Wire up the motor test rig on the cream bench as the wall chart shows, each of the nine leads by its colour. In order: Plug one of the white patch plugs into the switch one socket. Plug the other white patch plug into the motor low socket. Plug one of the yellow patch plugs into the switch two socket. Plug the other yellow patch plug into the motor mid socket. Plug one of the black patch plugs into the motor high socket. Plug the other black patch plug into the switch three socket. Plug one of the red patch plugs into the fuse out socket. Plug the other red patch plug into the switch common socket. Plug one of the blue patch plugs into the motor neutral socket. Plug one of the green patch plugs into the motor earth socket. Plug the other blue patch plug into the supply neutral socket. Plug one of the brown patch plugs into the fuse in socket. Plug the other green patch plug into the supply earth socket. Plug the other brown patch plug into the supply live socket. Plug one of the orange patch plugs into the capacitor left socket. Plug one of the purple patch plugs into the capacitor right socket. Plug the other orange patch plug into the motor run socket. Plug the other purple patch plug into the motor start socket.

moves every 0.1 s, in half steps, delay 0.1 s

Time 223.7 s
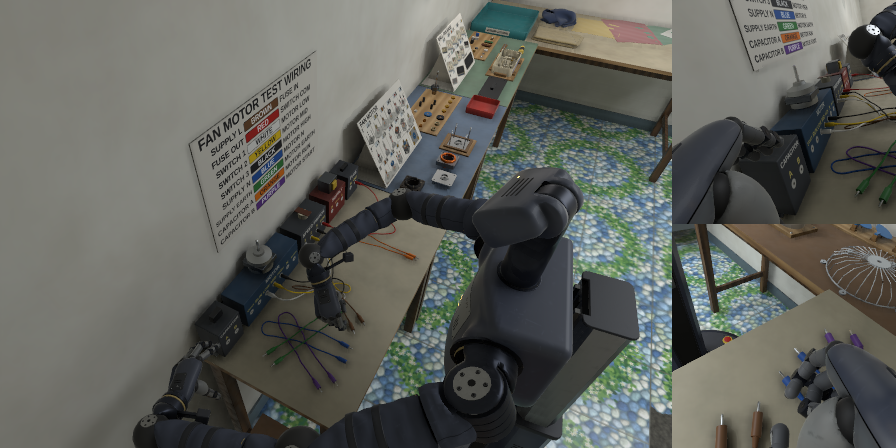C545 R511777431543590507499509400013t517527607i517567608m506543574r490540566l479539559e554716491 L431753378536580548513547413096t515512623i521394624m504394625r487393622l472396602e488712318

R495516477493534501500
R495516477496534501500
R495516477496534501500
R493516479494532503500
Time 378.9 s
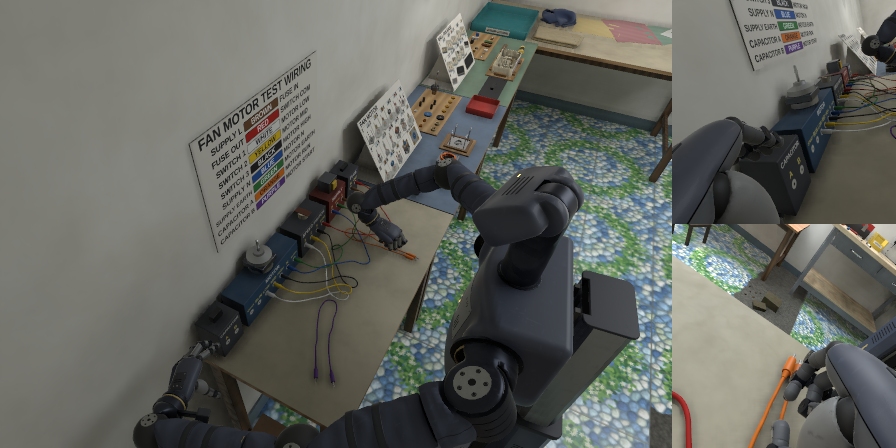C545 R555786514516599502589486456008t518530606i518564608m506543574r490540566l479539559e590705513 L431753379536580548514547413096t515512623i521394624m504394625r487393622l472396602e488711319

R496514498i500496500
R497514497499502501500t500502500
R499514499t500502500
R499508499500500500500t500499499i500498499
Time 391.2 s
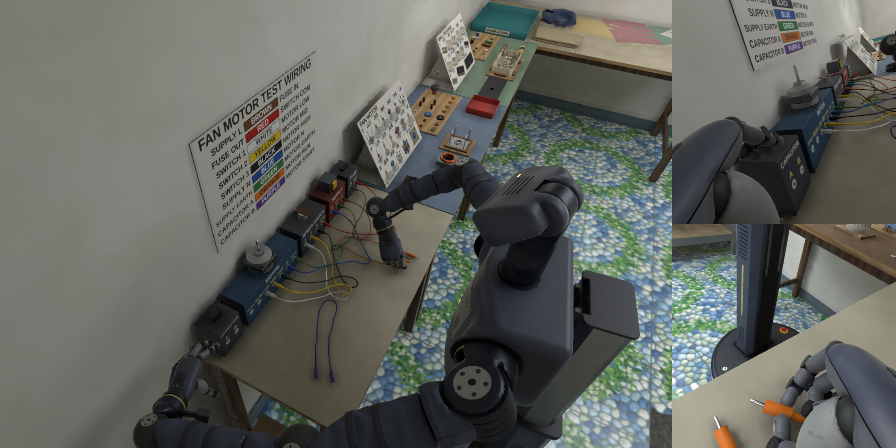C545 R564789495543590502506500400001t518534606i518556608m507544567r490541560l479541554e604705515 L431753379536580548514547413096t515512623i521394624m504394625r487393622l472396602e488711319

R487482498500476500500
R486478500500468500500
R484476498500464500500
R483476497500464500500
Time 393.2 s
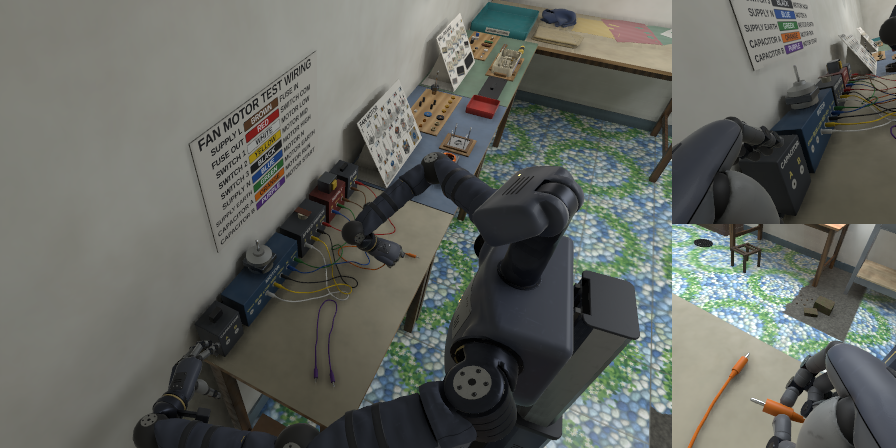C545 R549775492511591541596500474001t518534606i519556608m507544567r490541560l479541554e577697512 L431753379536580548514547413096t515512623i521394624m504394625r487393622l472396602e488711319

R489496491500464500500
R490496490500464500500
R490496490500466500500
R490498490500466500500
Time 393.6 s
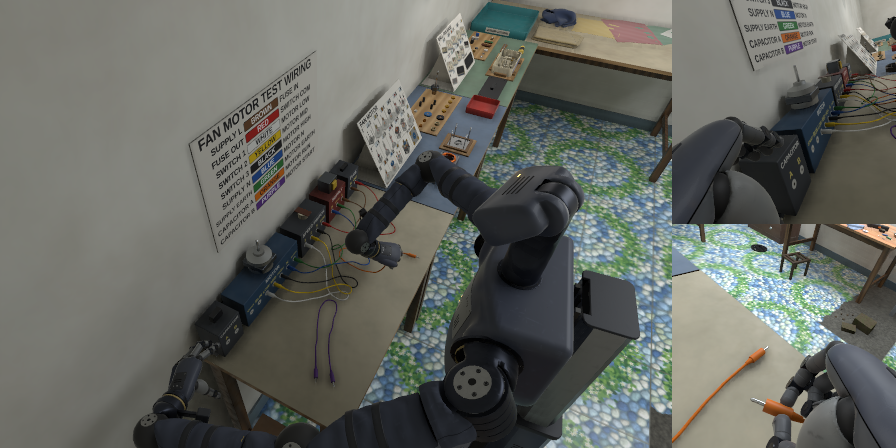C545 R546774490500591542600500500001t518534606i519556608m507544567r490541560l479541554e573696510 L431753379536580548514547413096t515512623i521394624m504394625r487393622l472396602e488711319

R489498488500466500500
R489498488500466500500
R490498487500466500500
R490498484500464500500
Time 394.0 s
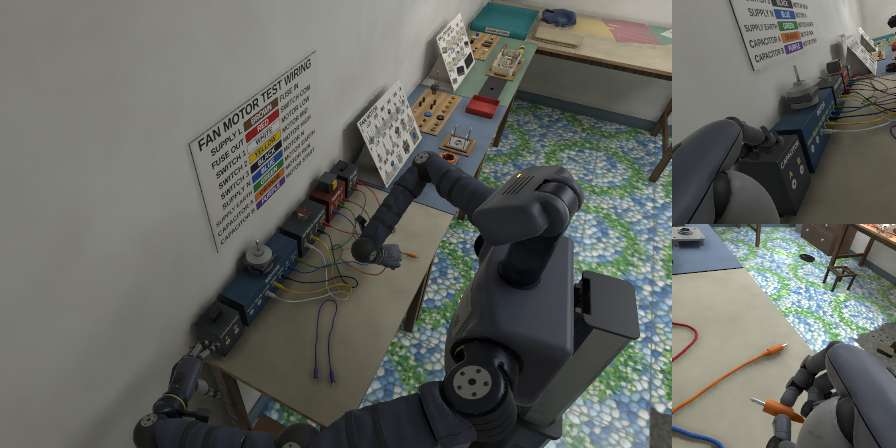C545 R544774488489591541596500526001t518534606i519556608m507544567r490541560l479541554e571695509 L431753379536580548514547413096t515512623i521394624m504394625r487393622l472396602e488711319

R490498484500464500500
R490496484500466500500
R490496484500466500500
R490496484499466501500
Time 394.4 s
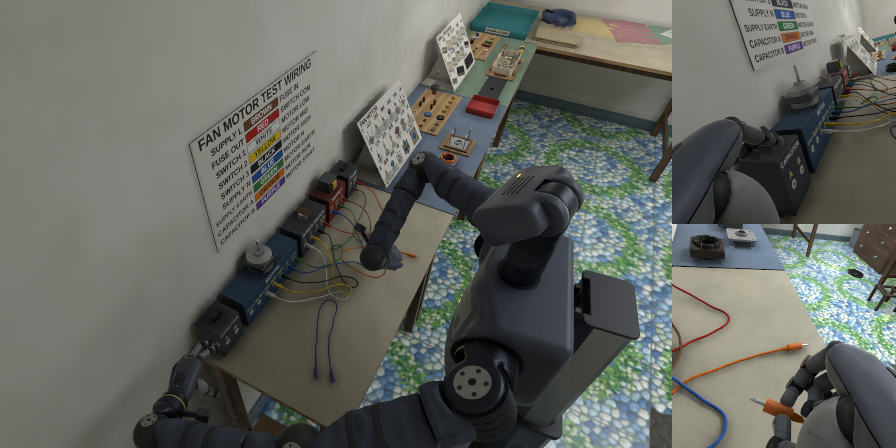C545 R541773484479591536586500551001t518534606i519556608m507544567r490541560l479541554e568695508 L431753379536580548514547413096t515512623i521394624m504394625r487393622l472396602e488711319

R492498483499466501500
R491498481499466501500
R489498480499466501500
R486498480499464501500
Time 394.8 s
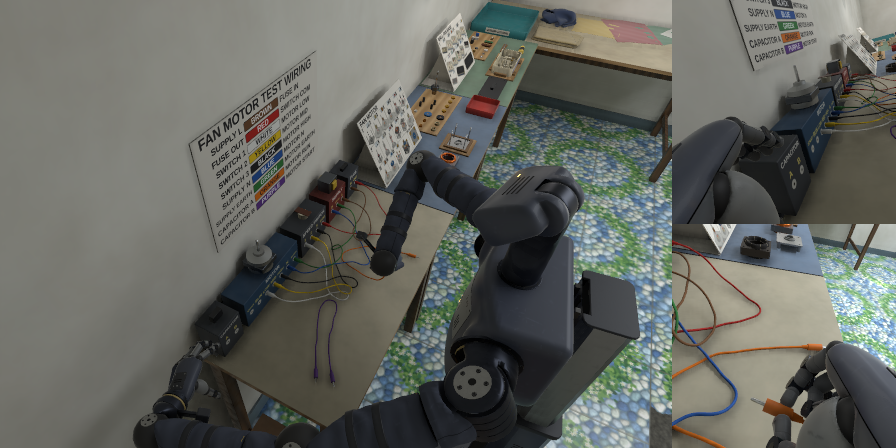C545 R539773480469591528570501572001t518534606i519556608m507544567r490541560l479541554e567694508 L431753379536580548514547413096t515512623i521394624m504394625r487393622l472396602e488711319

R486498477500464503500
R488496476499466501500
R486498474499466501500
R484500474499466501500
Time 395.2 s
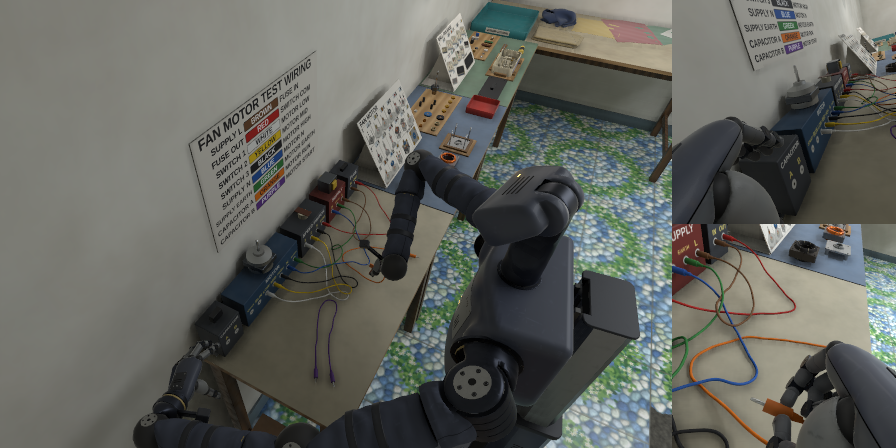C545 R535772475462591518548502588001t518534606i519556608m507544567r490541560l479541554e565692507 L431753379536580548514547413096t515512623i521394624m504394625r487393622l472396602e488711319

R482498470497466500500
R481496468497466500500
R480496464496466501500
R475498460496464501500
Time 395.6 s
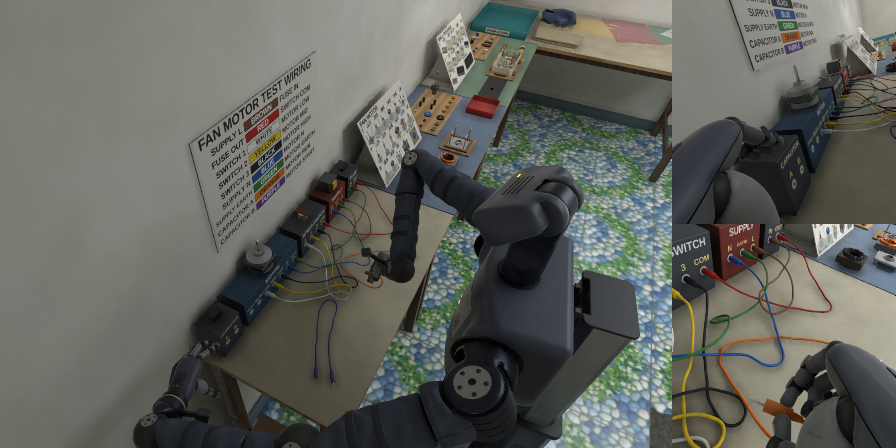C545 R531772468458591506524504597001t518534606i519556608m507544567r490541560l479541554e562691505 L431753379536580548514547413096t515512623i521394624m504394625r487393622l472396602e488711319

R468498455496464501500
R460496450493466501500
R455496444490468501500
R450496440489470500500e468482478
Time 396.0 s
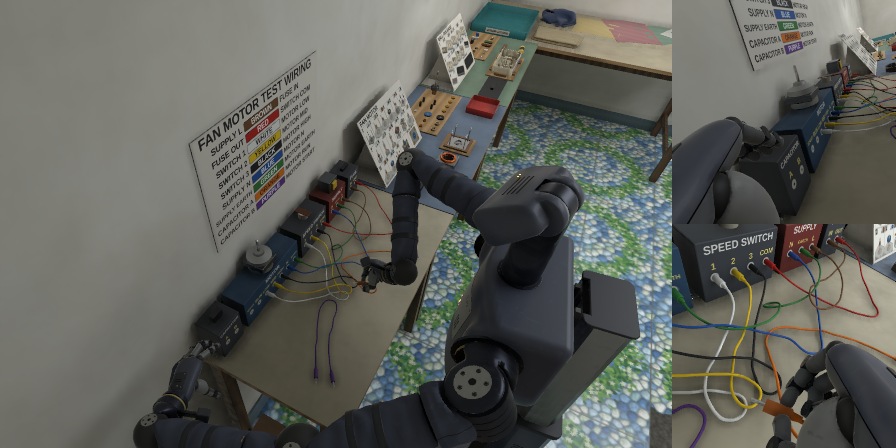C545 R524772458458590491497508600001t518534606i519556608m507544567r490541560l479541554e558689503 L431753379536580548514547413096t515512623i521394624m504394625r487393622l472396602e488711319

R446496438490472498500
R445496437489474497500
R449496444490478498500t499501499
R457496455493482498500t500502499
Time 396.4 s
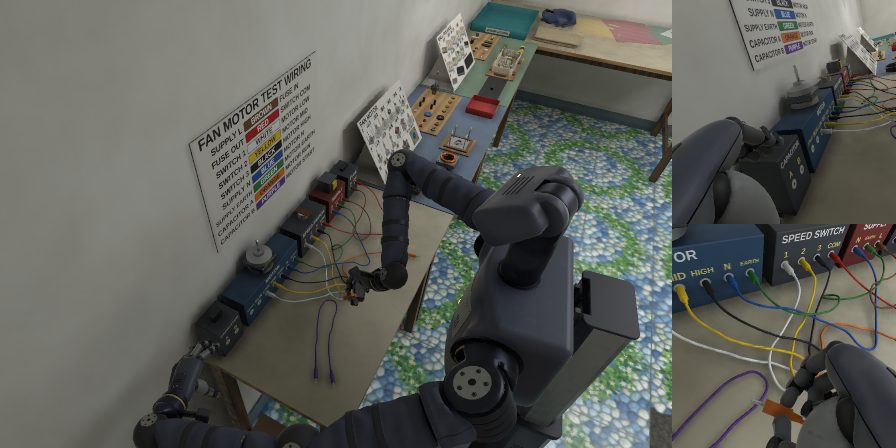C545 R513771443463590476476516596001t518534606i519556608m507544567r490541560l479541554e551686497 L431753379536580548514547413096t515512623i521394624m504394625r487393622l472396602e488711319

R470498468493486498500
R481498480494492500500
R490498490497496500500t500501499
hold
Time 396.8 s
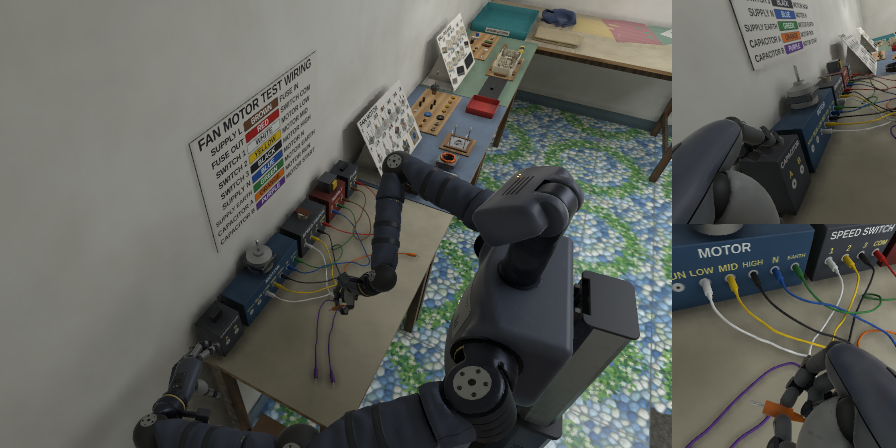C545 R506770435467589468466521592001t517534606i519556608m507544567r490541560l479541554e547685494 L431753379536580548514547413096t515512623i521394624m504394625r487393622l472396602e488711319

hold
hold
hold
R500502486499496499500 Le500510492
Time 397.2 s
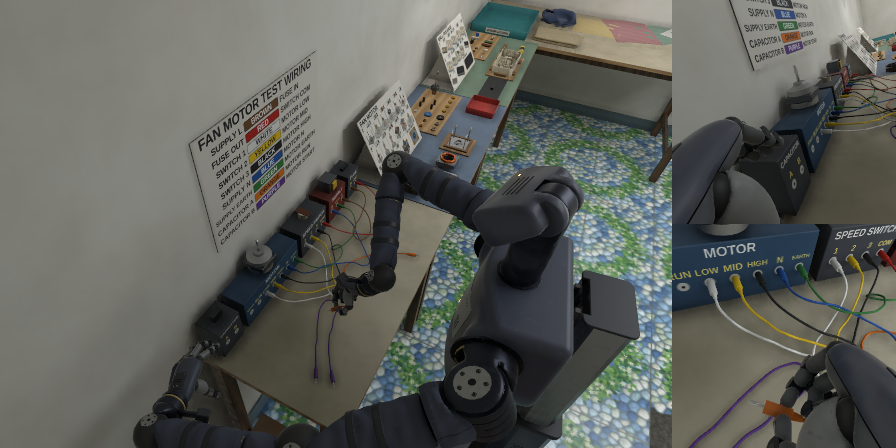C545 R506770435467589467466521592001t517534606i519556608m507544567r490541560l479541554e547685494 L431753379536580548514547413096t515512623i521394624m504394625r487393622l472396602e488711319

R499502470496492498500
R498502452492488497500
R494500439490486496500
R490504432490486496500
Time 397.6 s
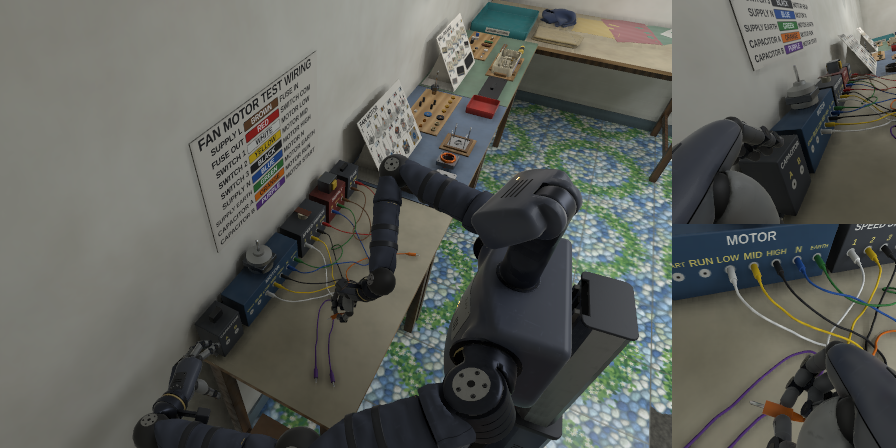C545 R505771427471588461460526588001t517534606i519556608m507544567r490541560l479541554e545686492 L431753379536580548514547413096t515512623i521394624m504394625r487393622l472396602e488713318

R487504432489488494500
R482504435489494494500
R477502436487498493500
R473500437486498494500m500500501e474508461
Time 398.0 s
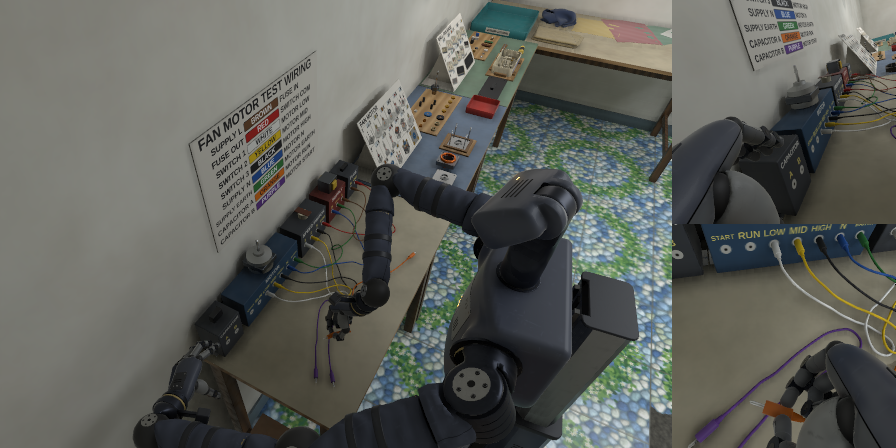C545 R502772412478585453456534583001t517534606i519556608m507544567r490541560l479541554e539689485 L431753379536580548514547413096t515512623i521394624m504394625r487393622l472396602e488713318

R470500440486500494500
R473500448489500494500
R478500457490500496500
R485500470492500497500
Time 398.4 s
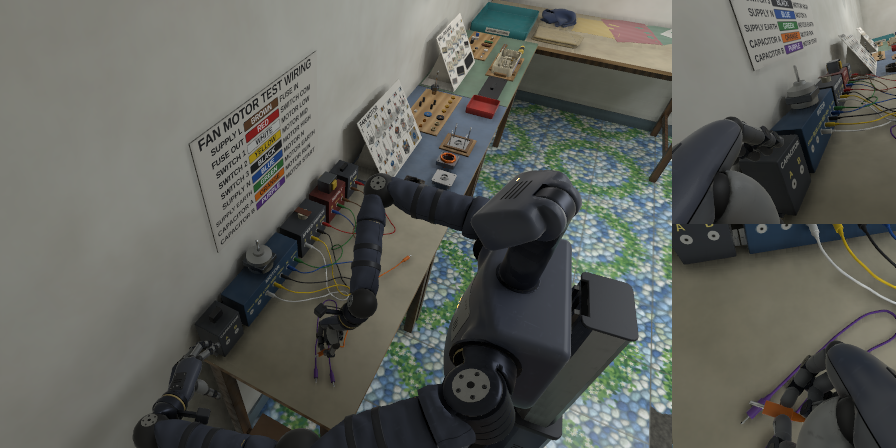C545 R496771399482582445457544579001t517534606i519556608m507544567r490541560l479541554e534691477 L431753379536580548514547413096t515512623i521394624m504394625r487393622l472396602e488713317

R489500480494500497500
R495500491
hold
hold
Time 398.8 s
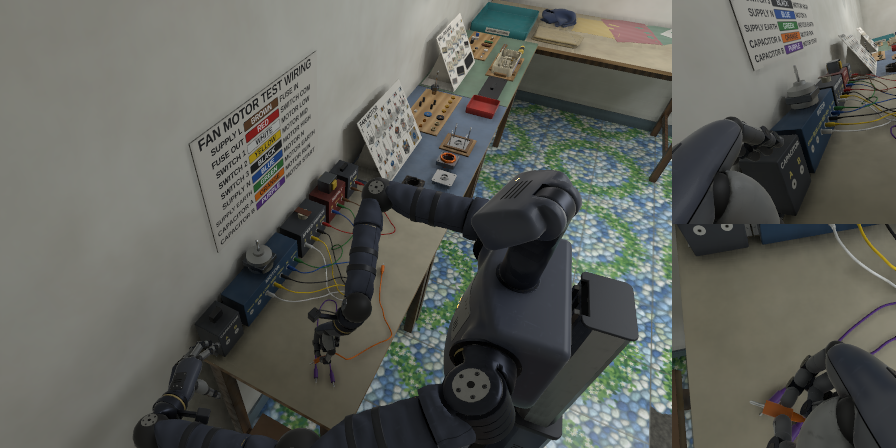C545 R495772395484580442458547578001t517534606i519556608m507544568r490541560l479541554e533693474 L431753379536580548514547413096t515512623i521394624m504394625r487393622l472396602e488713317

hold
hold
hold
hold
R483500502497506500500
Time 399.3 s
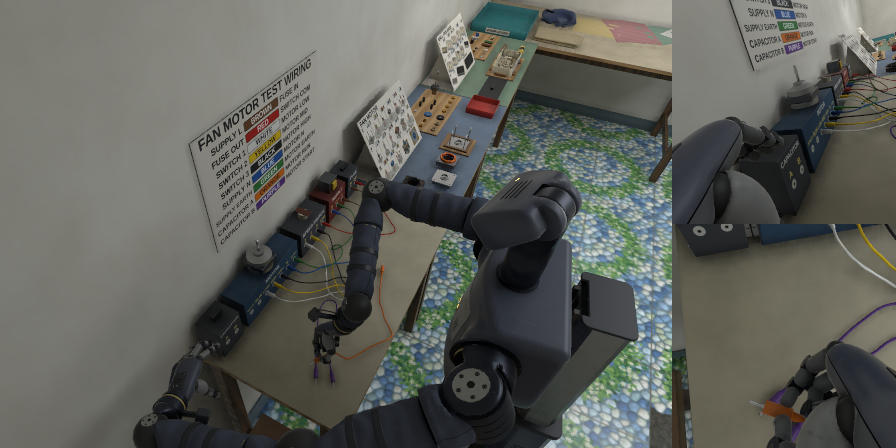C545 R494772395483580442458547578001t517534606i519556608m507544568r490541560l479541554e533693474 L431753379536580548514547413096t515512623i521394624m504394625r487393622l472396602e488713317

R465498503493512498500
R446498504489520494500
R432500507486526494500
R429502510485528495500t500502499
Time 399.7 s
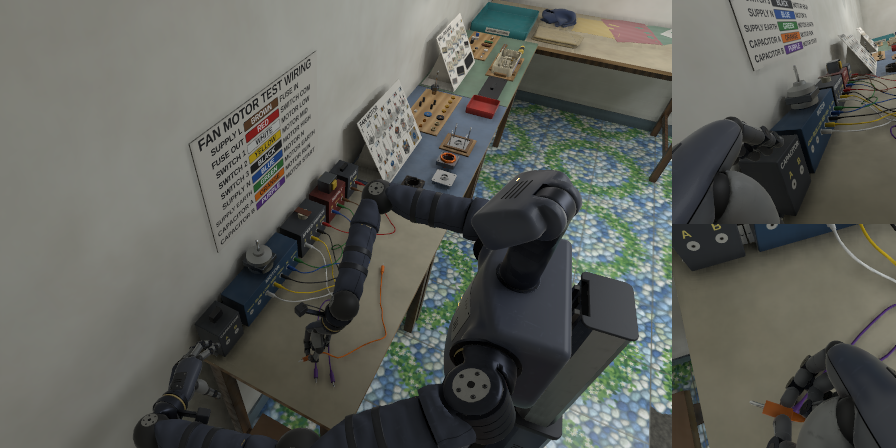C545 R485771396479577440469553579001t517534606i519556608m507544568r490541560l479541554e533694474 L431753379536580548514547413096t515512623i521394624m504394625r487393622l472396602e488713317

R430504511486528497500
R433504508486530497500t500503499i501496499m500500499r500500499l500500499
R436504508487530498500t500504498i501495498m500500498r500501498
R440504513489530500500m500500497l500501498
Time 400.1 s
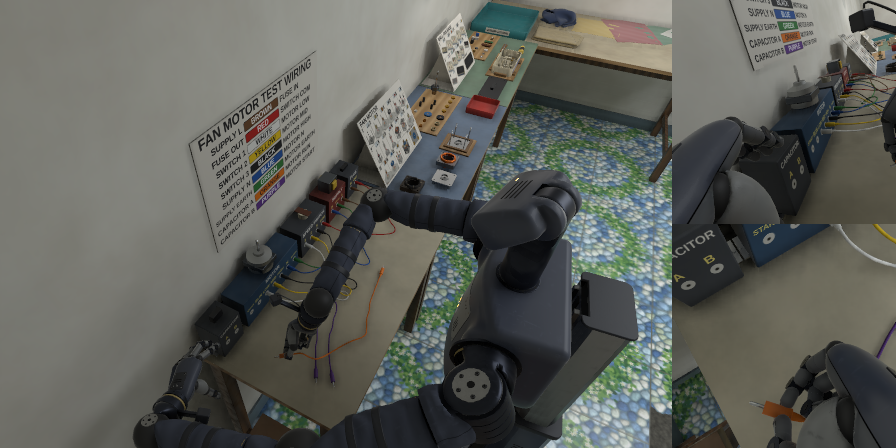C545 R469772398467571438488562577001t517534606i519556608m507544567r490541559l479541554e532698470 L431753379536580548514547413096t515512623i521394624m504394625r487393622l472396602e488713317

R442506514489530500500t501505497i501495497m500500497r500501498
R445510514487532501500t501503498i501496498r500501498
R449512513489532503500r500500499
R450512514491530503500m500500501
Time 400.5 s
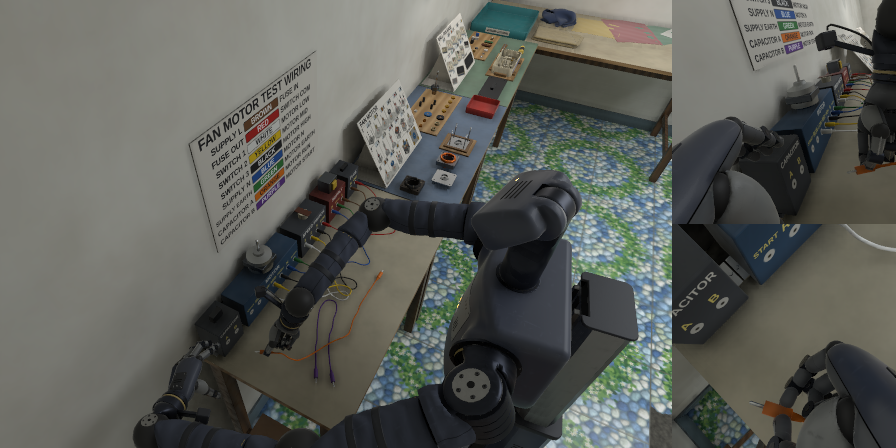C545 R456774401453565441505569572001t518534606i519556608m507544564r490543557l478542552e531702465 L431753379536580548514547413096t515512623i521394624m504394625r487393622l472396602e488713317

R450514512491530503500t500501499i500498499m500500502r500499501l500499501
R453518512491532503500r500499502
R456522512491532503500t500502499i500497499m500500502l501499502
R462520512494528503500i500497498e501530460
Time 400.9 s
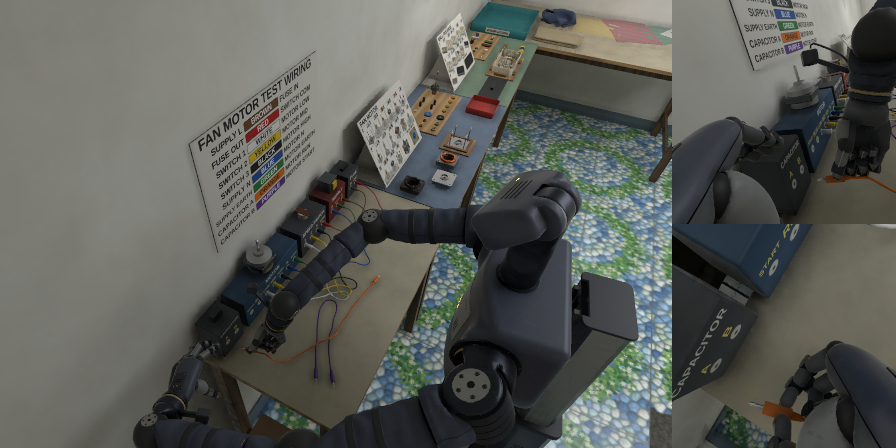C545 R445777404439561449521574564001t518534606i519556608m507544566r490542558l478541553e529706458 L431753379536580548514547413096t515512623i521394624m504394625r487393622l472396602e488713317

R470516512496524504500e504532466
R480512508497518503500e503524475
R487508504499512501500e502516482
Ri501497499e502508490
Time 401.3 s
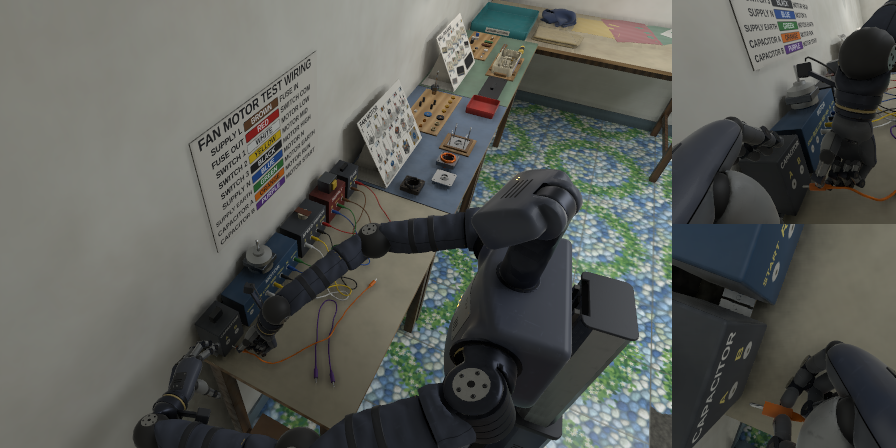C545 R438781406431558458529576558001t518534606i519556608m507544567r490541559l479540554e529712451 L431753379536580548514547413096t515512623i521394624m504394625r487393622l472396602e488713318

R499502501m500500501
Rr500500501
hold
hold
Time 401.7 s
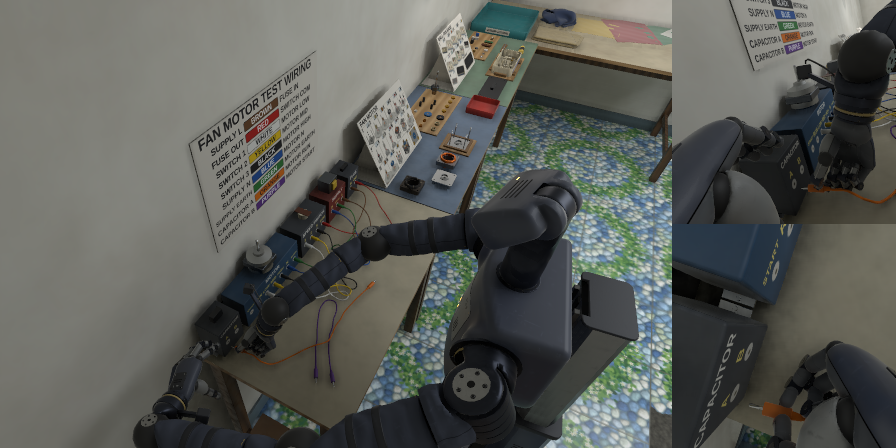C545 R438781406430558459530576557001t518534606i519556608m507544567r490541560l479540554e529713449 L431753379536580548514547413096t515512623i521394624m504394625r487393622l472396602e488713318

R498498504500506500500
R497496506500510500500
R496496507500510500500
R496498507499510501500
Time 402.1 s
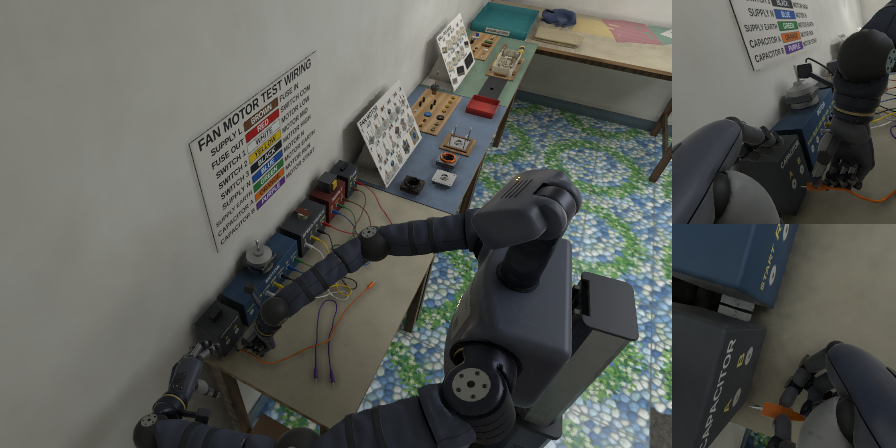C545 R437781407428558462533576556001t518534606i519556608m507544567r490541560l479540554e529713449 L431753379536580548514547413096t515512623i521394624m504394625r487393622l472396602e488713318

hold
hold
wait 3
R500500497
hold
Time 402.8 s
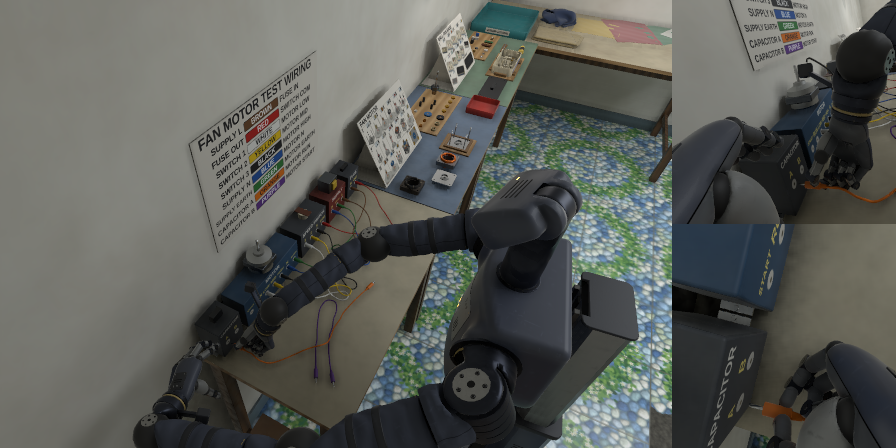C545 R437781408427558464534577554001t518534606i519556608m507544567r490541560l479540554e529713448 L431753379536580548514547413096t515512623i521394624m504394625r487393622l472396602e488713318

hold
hold
R500500503
R498500504
R496500504
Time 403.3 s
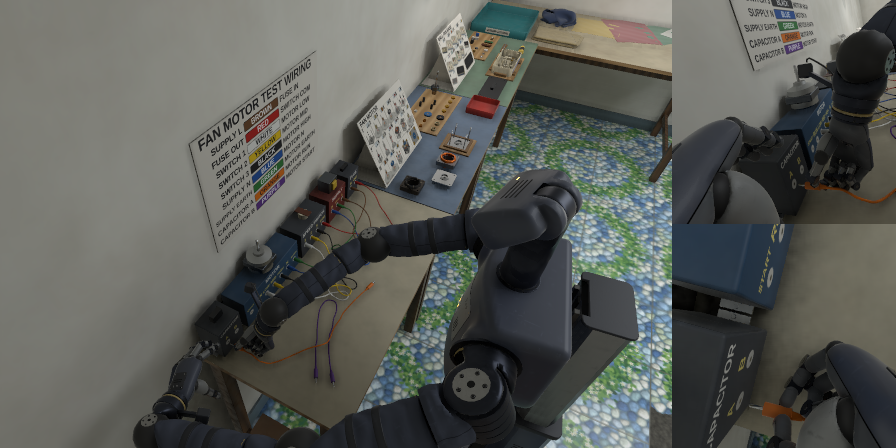C545 R437781408427558464534577554001t518534606i519556608m507544567r490541560l479540554e529713448 L431753379536580548514547413096t515512623i521394624m504394625r487393622l472396602e488713318

R494500503
R497500503
R499500501
R497500503
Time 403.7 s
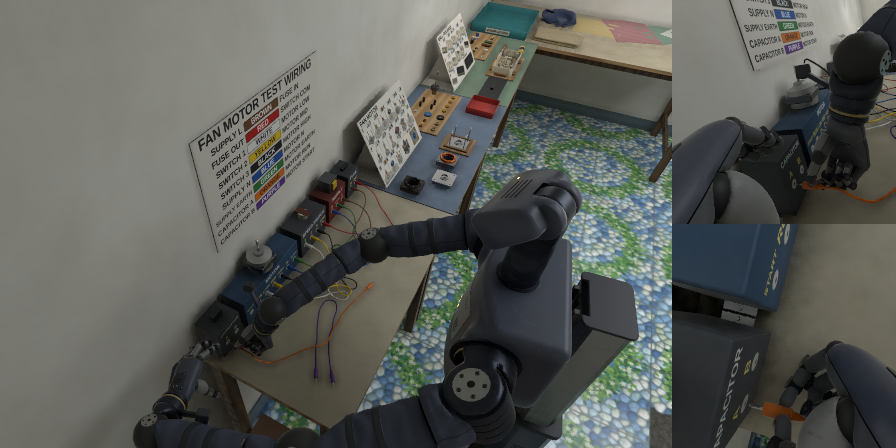C545 R436781408427558464534577554001t518534606i519556608m507544567r490541560l479540554e529713447 L431753379536580548514547413096t515512623i521394624m504394625r487393622l472396602e488713318

hold
R499500501
R496500501
hold
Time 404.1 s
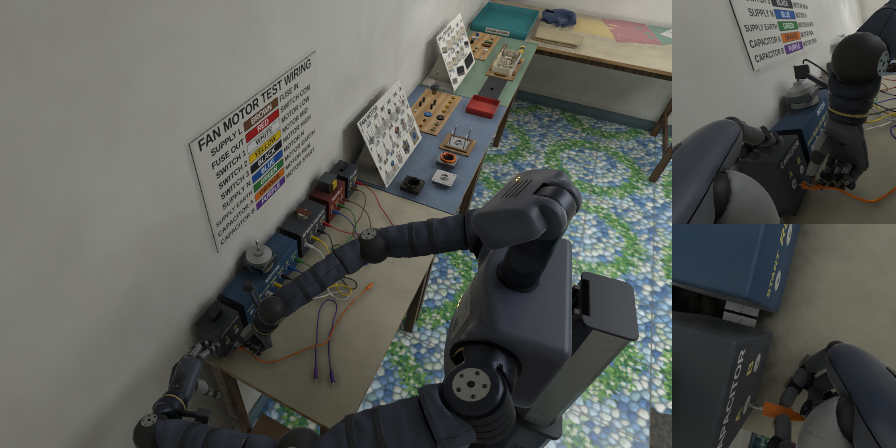C545 R435781409427558464534577554001t518534606i519556608m507544567r490541560l479540554e529713447 L431753379536580548514547413096t515512623i521394624m504394625r487393622l472396602e488713318

R496498501
hold
R497500503
R497500503
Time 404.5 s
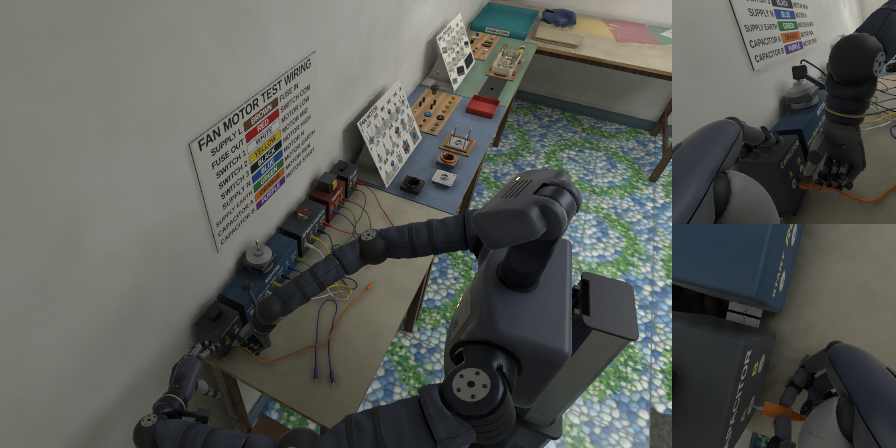C545 R434781409427558464534577554001t518534606i519556608m507544567r490541560l479540554e529713446 L431753379536580548514547413096t515512623i521394624m504394625r487393622l472396602e488713318

R496500501
R496498501
R496498501t501501499i500497498
Rt501502499i500496498
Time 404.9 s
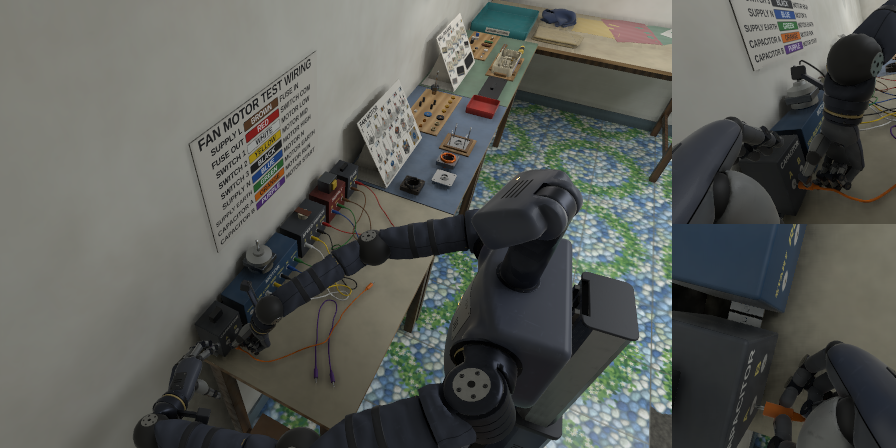C545 R434781409427558464534577554001t517535606i519556608m507544567r490541560l479540554e529713445 L431753379536580548514547413096t515512623i521394624m504394625r487393622l472396602e488713318

Rm500500499r500500499l500500499
Rt501503499i501495497m500500498r500501498
Rt501504499m500500497r500501497l500501498
Rt501504498i501494496
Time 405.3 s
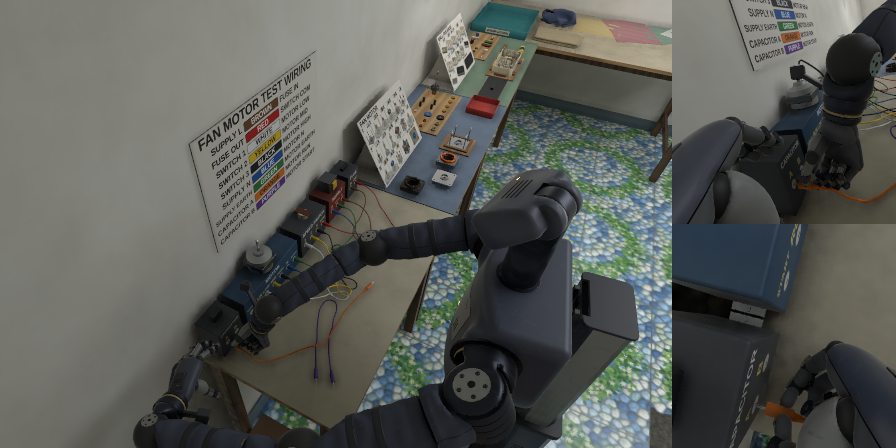C545 R433780409427558464534577554001t517534606i519556608m507544566r490542559l479540553e529713444 L431753379536580548514547413096t515512623i521394624m504394625r487393622l472396602e488713318

Rt502510495i502490494
R497500503t503517491i504484489
Rt503520488i504481486
R497500506t504521488i505480486m500501499
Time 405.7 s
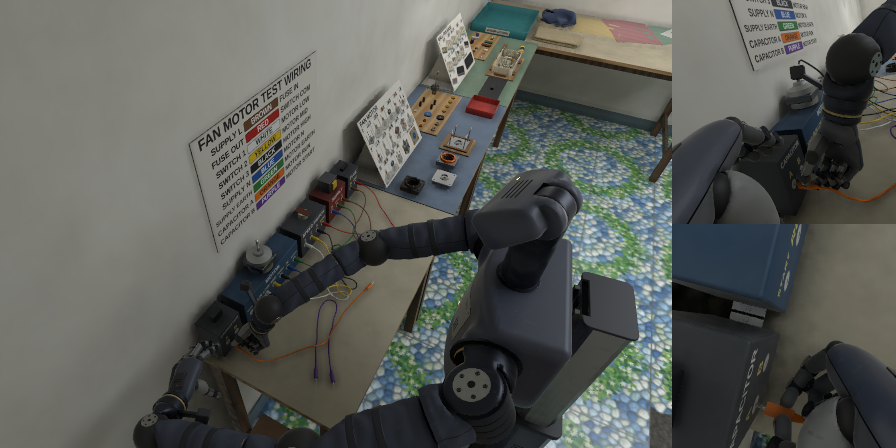C545 R433780409427558464534577554001t518534606i519556608m507544564r490542557l479541552e528713444 L431753379536580548514547413096t515512623i521394624m504394625r487393622l472396602e488713318

R497500506t503521487r500501499l500500499
R496500507
R496500504i505480485m500500499
R494500506
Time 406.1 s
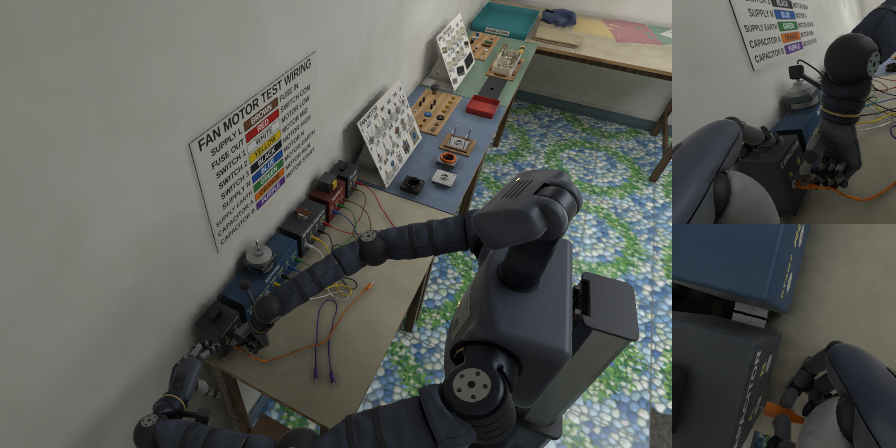C545 R433780409427558464534577554001t518534606i519556609m507545563r490543557l478541551e528713444 L431753379536580548514547413096t515512623i521394624m504394625r487393622l472396602e488713318

R491500508
R491500508
R490500510
R490500510
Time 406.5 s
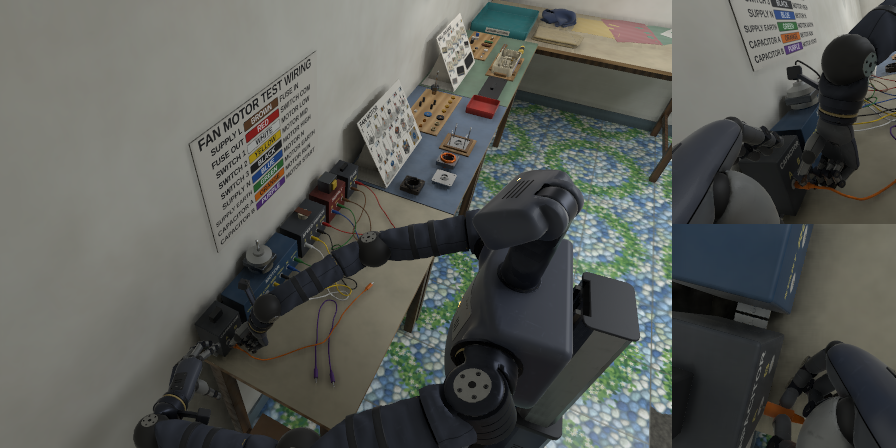C545 R432780410427558464534577554001t517535606i518556609m507545563r490543556l478541551e528712443 L431753378536580548514547413096t515512623i521394624m504394625r487393622l472396602e488713318

R487500510
R487500510
R489500508
R487500510
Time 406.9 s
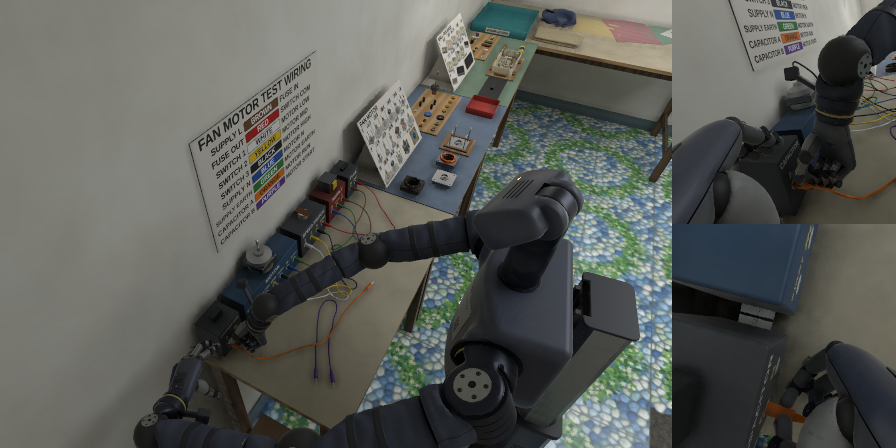C545 R431780410427558464534577554000t517535606i518556609m507545563r490543556l478541551e528712441 L431753379536580548514547413096t515512623i521394624m504394625r487393622l472396602e488713318

R486500511
R483500514
R483500514
R481500515
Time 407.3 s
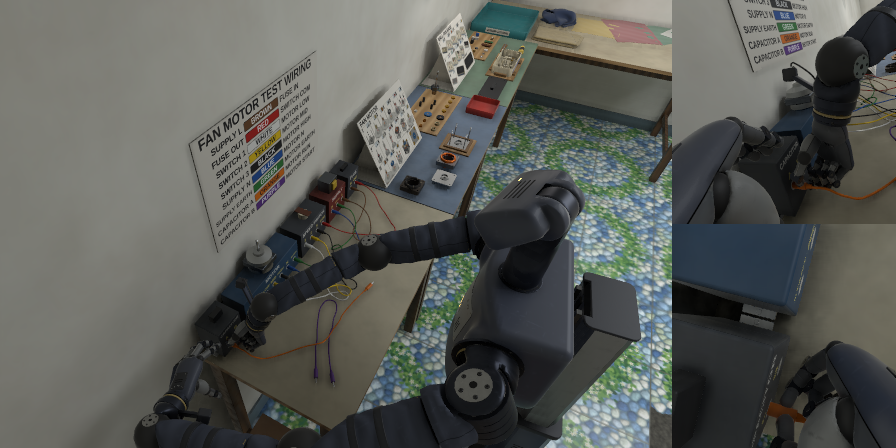C545 R430780411427558464534577554000t515536605i518556609m507545563r490543556l478541551e528712440 L431753378536580548513547413096t515512623i521394624m504394625r487393622l472396602e488713318

R481500515
hold
hold
R490500510
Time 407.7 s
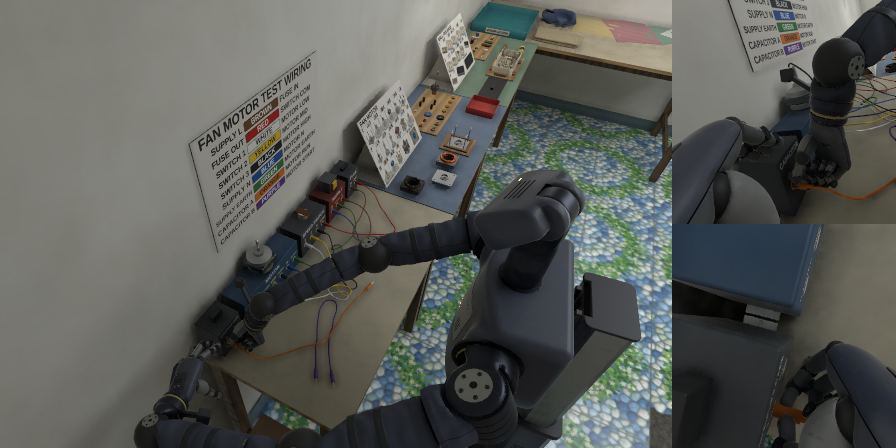C545 R430780411427558464534577554000t514536605i518556609m507545563r490543556l478541551e528712438 L431753378536580548513547413096t515512623i521394624m504394625r487393622l472396602e488713318

R496500507
R498500504
R503500503
R507500499
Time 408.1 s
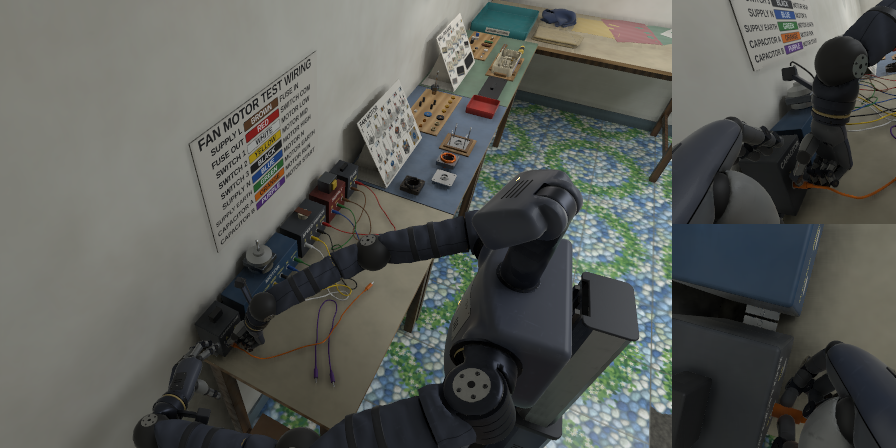C545 R430780411427558464534577554000t515536605i518556609m507545563r490543556l478541551e528712440 L431753379536580548514547413096t515512623i521394624m504394625r487393622l472396602e488713318

R509500497
R509500497
hold
hold
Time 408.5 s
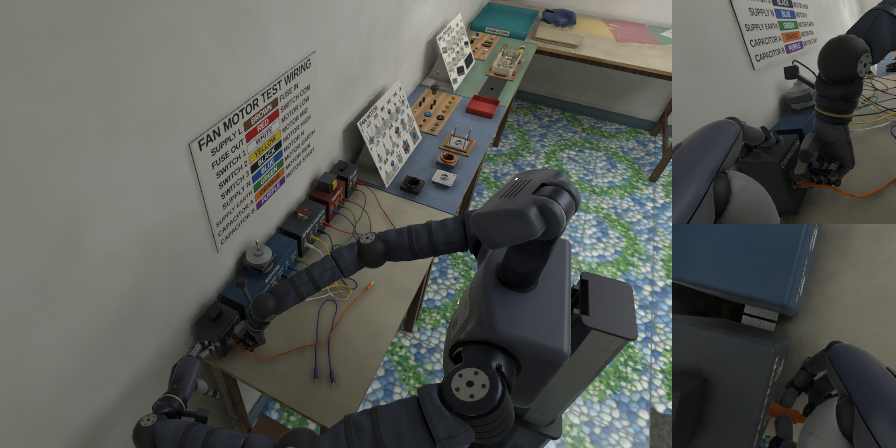C545 R430780411427558464534577554000t517535606i518556609m507545563r490543556l478541551e528712442 L430753379536580548514547413096t515512623i521394624m504394625r487393622l472396602e488713318

hold
Rt503521486
hold
hold
R503498500500500500500
